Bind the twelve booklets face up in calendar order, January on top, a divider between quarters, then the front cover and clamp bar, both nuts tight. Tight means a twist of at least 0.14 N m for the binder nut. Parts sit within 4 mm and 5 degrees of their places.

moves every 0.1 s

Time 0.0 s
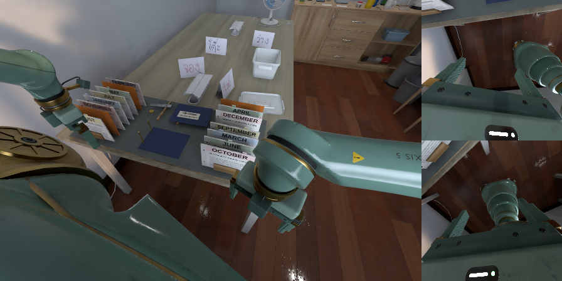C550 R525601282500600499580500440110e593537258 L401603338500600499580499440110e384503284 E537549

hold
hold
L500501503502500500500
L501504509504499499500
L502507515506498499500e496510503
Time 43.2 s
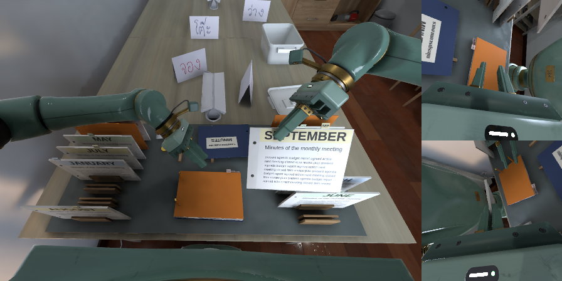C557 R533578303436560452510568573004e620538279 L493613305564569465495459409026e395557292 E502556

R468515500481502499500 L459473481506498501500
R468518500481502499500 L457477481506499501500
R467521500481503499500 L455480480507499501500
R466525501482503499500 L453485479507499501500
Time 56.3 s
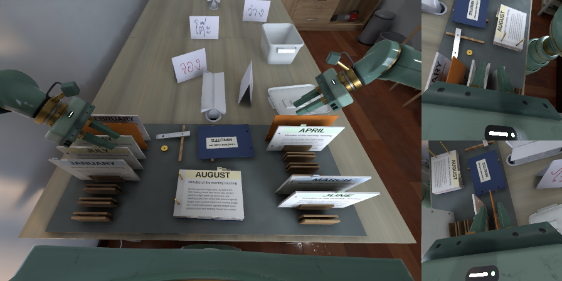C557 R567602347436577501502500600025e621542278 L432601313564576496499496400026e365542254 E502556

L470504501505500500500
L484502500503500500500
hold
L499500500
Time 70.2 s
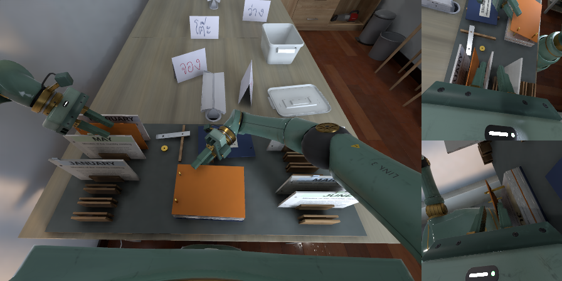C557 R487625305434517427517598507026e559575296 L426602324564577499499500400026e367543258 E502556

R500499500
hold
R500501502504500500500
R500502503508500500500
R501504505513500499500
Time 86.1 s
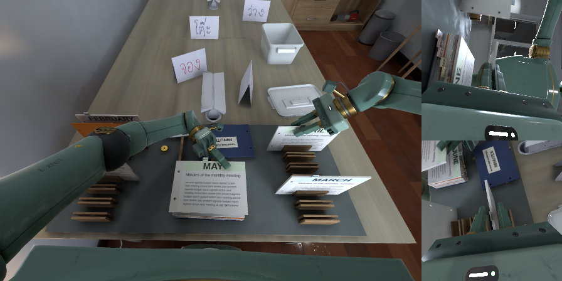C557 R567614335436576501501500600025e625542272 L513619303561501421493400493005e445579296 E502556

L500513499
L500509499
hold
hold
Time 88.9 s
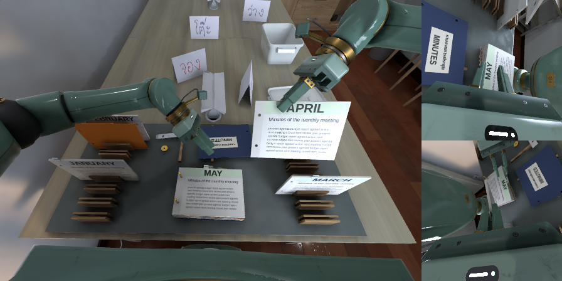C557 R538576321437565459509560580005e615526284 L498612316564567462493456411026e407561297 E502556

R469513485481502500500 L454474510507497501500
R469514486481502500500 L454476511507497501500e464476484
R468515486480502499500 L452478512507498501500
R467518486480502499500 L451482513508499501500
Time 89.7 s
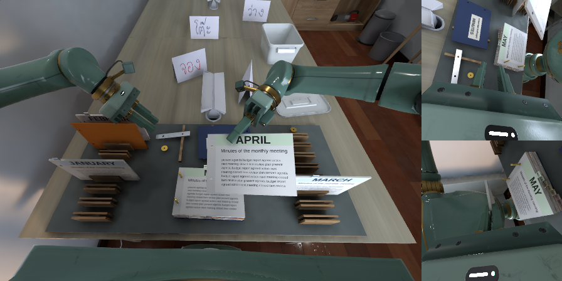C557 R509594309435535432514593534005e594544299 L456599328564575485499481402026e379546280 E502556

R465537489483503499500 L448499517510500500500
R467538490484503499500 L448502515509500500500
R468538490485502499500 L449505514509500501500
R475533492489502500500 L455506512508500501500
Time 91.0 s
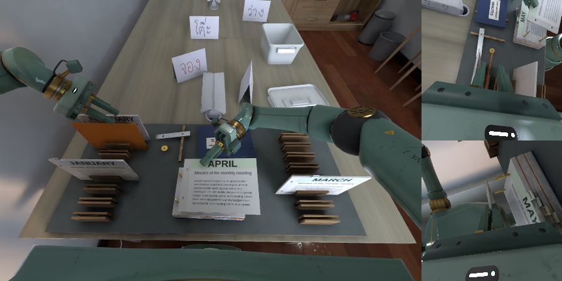C557 R493616304433517428516598508005e571567300 L426602336564577499499499400026e372545268 E502556

R485503501 L500513500
R484503501499500499500 L500520499
R488503501499500499500 L500524499501500500500
R493504500499500500500 L501522499
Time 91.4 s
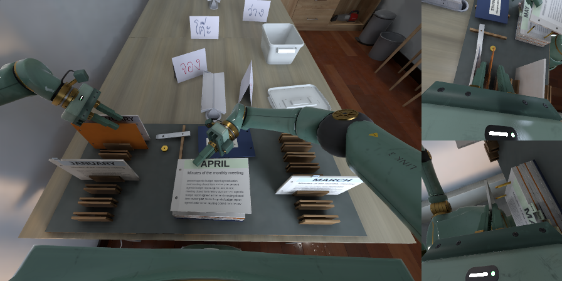C557 R488618305433517427517598507005e565569299 L426610336564576499499500400026e373548269 E502556

R496505499 L501516499
R499506499 L500508500
R500508499 L500502500
R500511500
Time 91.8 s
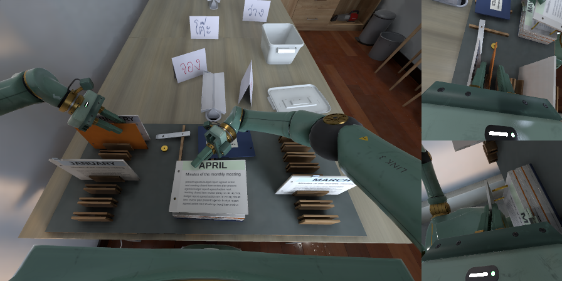C557 R487621305433516427516598507005e561571298 L426614336564576499499500400026e373550270 E502556

R500513500
R500509499
hold
hold
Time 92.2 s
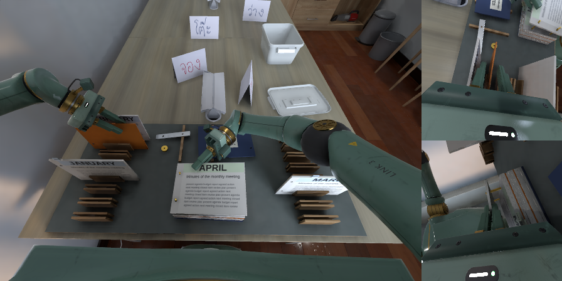C557 R487624305433516427516598507005e558573297 L426614336564577499499500400026e373550270 E502556

hold
R500500500500500500521 L500500499500500500474
hold
hold
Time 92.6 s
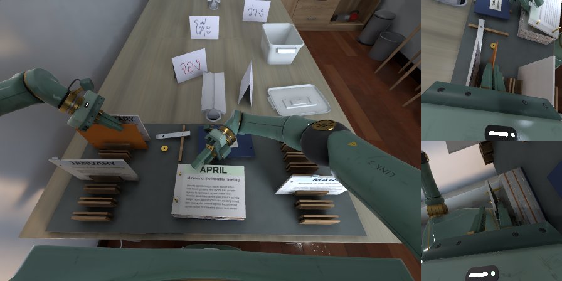C557 R487624305433516427516598507026e558573297 L426614336564576499499500400002e373550270 E502556

hold
R500499501502500500500 L500496501
R500500503507500500500 L500489501
R500502505512501499500 L500479501
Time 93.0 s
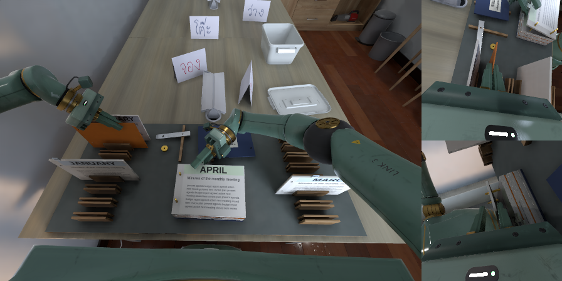C557 R487625306433521428516598514026e559572298 L426611336564577499499499400002e373549270 E502556

R501503507516501499500 L500470501
R501502507519500499500 L500462500
R501502507520500499500 L500454500
R501502506520500498500 L501449500e496480497
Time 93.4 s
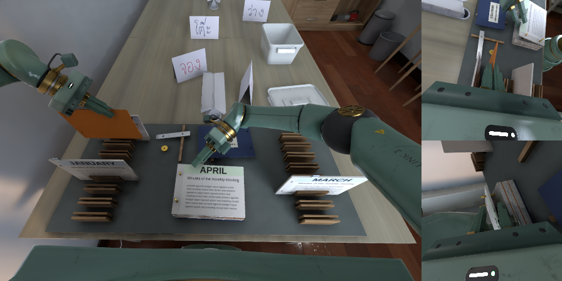C557 R487626308434540437518590539026e567567300 L426595336564577500499500400002e371544268 E502556

R501503505520500498500e518482505 L500447499
R501503504520500499500e517482504 L504448498498500500500
R501503503520500499500 L510451495495501500500
R501502503519500499500 L520464491490501500500
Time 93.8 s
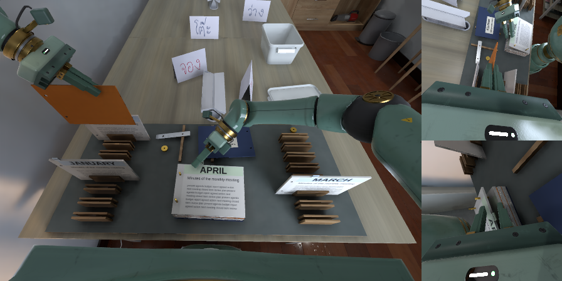C557 R487628310435558452519574564026e574559302 L429574335564577496499496400002e371536268 E502556

R500502502519500499500 L530482487485501500500
R501496503519500499500 L536495484482501500500
R503483507518500499500 L538501483481501499500
R512471505515498500500 L539503483481501499500
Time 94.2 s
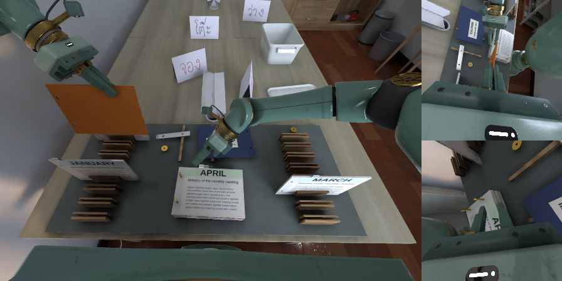C557 R488623312435570469519554582026e580551303 L444572328564572475497469405002e376535276 E502556

R527466497512495501500 L538504483481502500500
R538466491510494502500 L538506483481502500500
R543468488509493503500 L539508483482501500500
R545471486509492503500 L538510483482501500500
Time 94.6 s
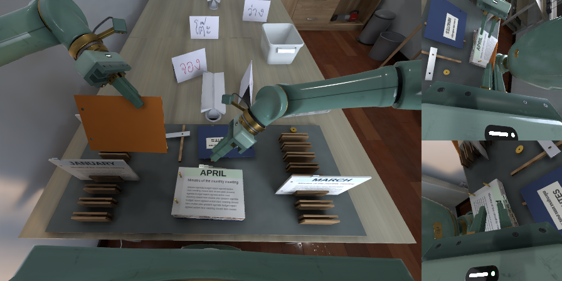C557 R504609309435572475510541590026e596538298 L461575322563563455495444417002e384539286 E502556

R546474485509492502500 L538512484481501500500
R548478485509494501500 L538513485481501500500
R550483485509496500500 L539514484482501500500
R551489485509497500500 L539515484482500500500
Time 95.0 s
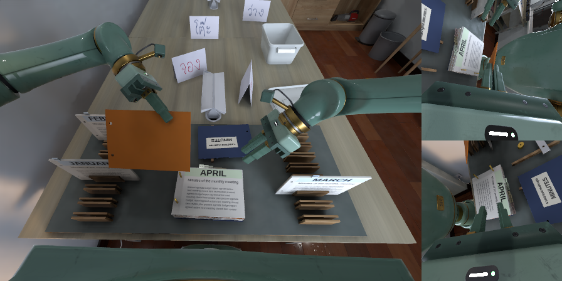C557 R524601303435574481503528596026e615530284 L477581315562547438494424436002e394546294 E502556

R552493484510498500500 L539516484481500500500
R553497485510498500500 L540519485482501500500
R553500486510499499500e533511440 L541523486482501500500
R554503487509500499500 L540527487483500500500
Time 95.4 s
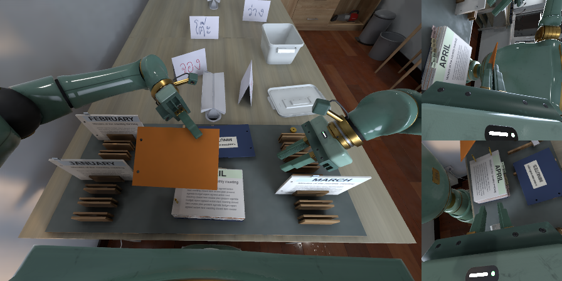C557 R546599298435576492502512599026e632531261 L495590309561528426493409459002e408556300 E502556

R554505487509500499500 L538531488485500500500
R548506488508499499500 L537532488486500500500
R538506490506499499500 L537533489486500500500
R526505494503500499500 L536534490487500500500
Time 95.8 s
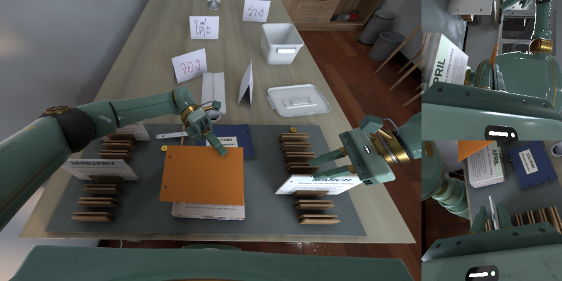C557 R565601294435576501502500600026e638537237 L511604305560511421493402480002e427569301 E502556

R513503497501500499500 L534534491487500500500
R505501499 L526529493490500500500
L513521496
R500500500 L503513499
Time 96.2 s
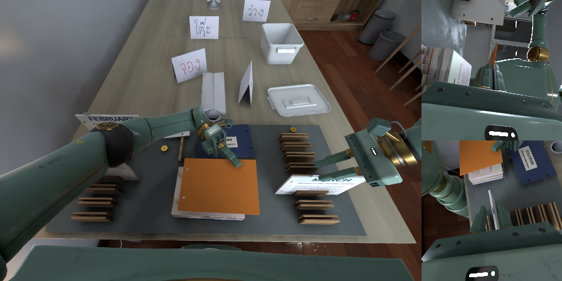C557 R567602293436576501502500600026e638538234 L520614302560502420492401492002e446577297 E502556

L500506500500500501500
hold
L500500500
hold
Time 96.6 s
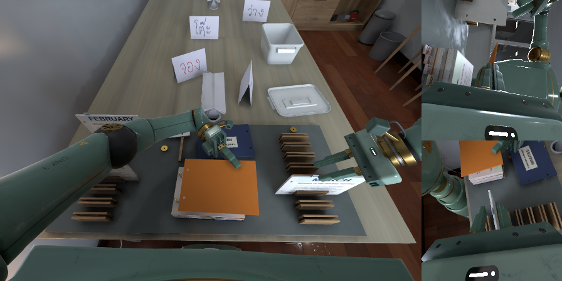C557 R567602293436577501502500600026e639538234 L520615302560502420493401492002e448577297 E502556

R500503499 L495500500
R500508499 L488502501
R499515500 L484503501499499499500
R499522500 L485503501
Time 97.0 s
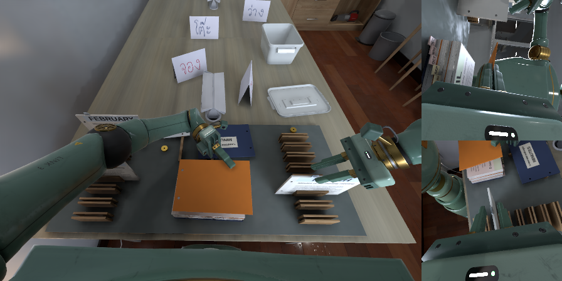C557 R567607293436577501502500600026e638538236 L515616303561501421492401492002e445578297 E502556

R500523499 L489503500
R500518499 L494504500
R500511499 L498506500
R500505500 L500507499
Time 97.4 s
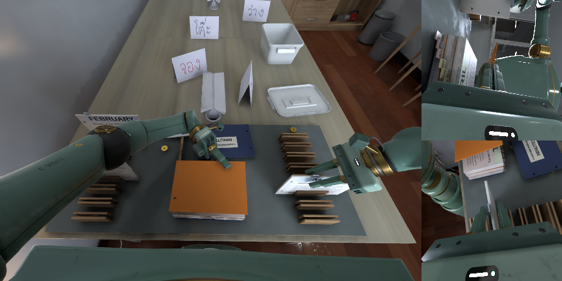C557 R567614293436577501502500600026e638538239 L513619303561501421492401493002e444579296 E502556

L500510499
L500513499
L500511500
hold
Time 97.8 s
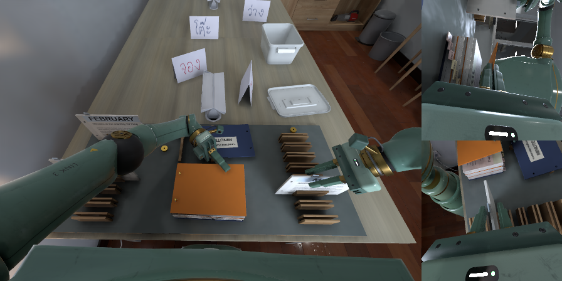C557 R567614293436577501502500600026e638538239 L513623303561501421492401492002e452580294 E502556

L500501499
hold
hold
R500500500500500500474 L500500500500500500524
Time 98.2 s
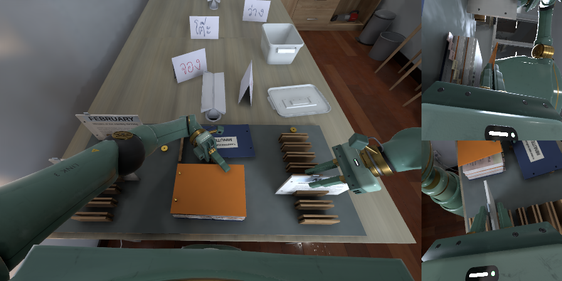C557 R567614293436577501502500600026e638538239 L513623303561501421492401492004e452580294 E502556

hold
R500499499
hold
R500495500 L500500501502500500500
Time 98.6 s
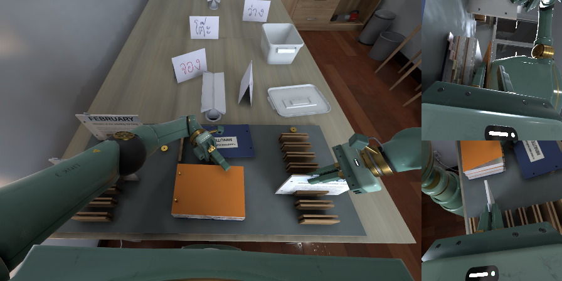C557 R567614293436577501502500600005e638538239 L513624303561501421492401492026e453580294 E502556

R500488500 L500501503506500500500
R500479500 L500502506511500500500
R500470499 L500503509515500499500
R499461499 L501503511518500499500
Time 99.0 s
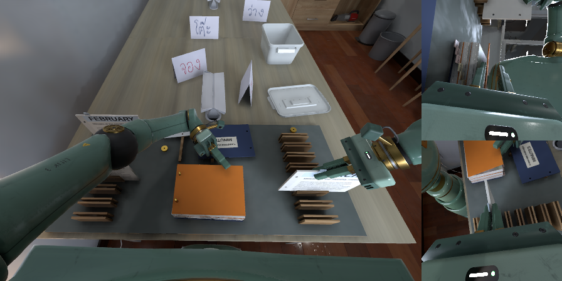C557 R567603293436577501502500600005e639538235 L513625306561515422491404475026e449578296 E502556

R499454499 L500503511519499499500
R500448500 L499494513519499499500
R500445499 L496480515518499499500
R495449500498500500500 L486471515516499500500
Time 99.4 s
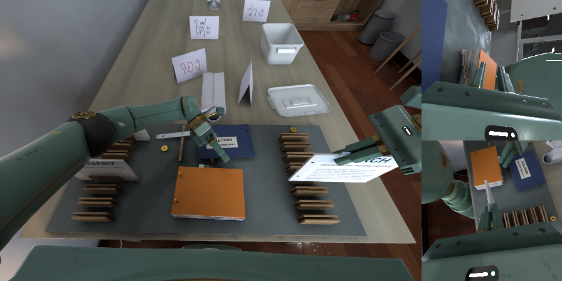C557 R567581293436577501502500600005e639537230 L512620312562535429491414450026e437572300 E502556

R487456501493500500500 L471471514516498501500
R478469502487501500500 L460474514516498501500
R472485503483501500500 L456475514515498501500
R470497504481502500500 L455476513515498501500
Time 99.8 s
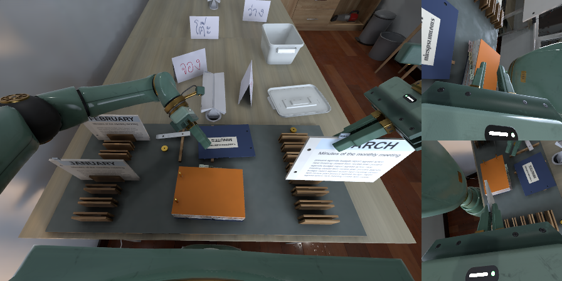C557 R557571294436576486504521598005e638532242 L495609317563551442495428431026e415561301 E502556

R470502504481502500500 L455478513515498501500
R469504504481502499500 L454480515515498501500
R469506504481502499500e483493543 L452483517515498501500
R470508504481502499500e481495540 L452487519515499501500e469480484
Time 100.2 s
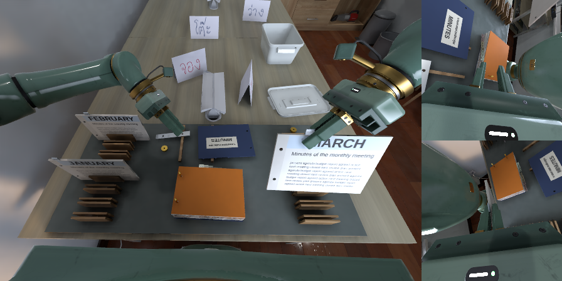C557 R544573296437570467507548588005e631527261 L475601324564564458499446416026e396551294 E502556

R470510504481503500500e479499538 L452491520515500500500
R469512504481503500500 L452494522515500500500
R469514505482502499500 L452498522515500500500
R469514505481502499500 L452499523515500500500
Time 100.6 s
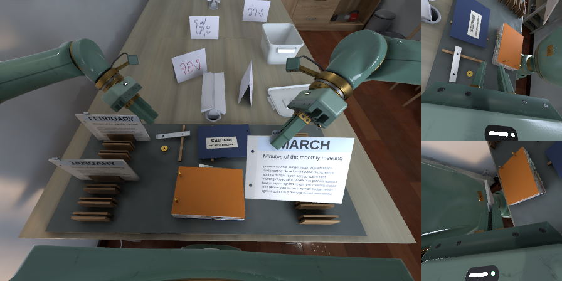C557 R531579298437559450510570570005e621529278 L455599334564572473499466406026e386546287 E502556

R469515505481502499500 L451501522516500500500
R468518505481503500500 L451503521517500500500
R467521505481503500500 L451505521517500500500
R466526505481503499500 L457505518515500500500
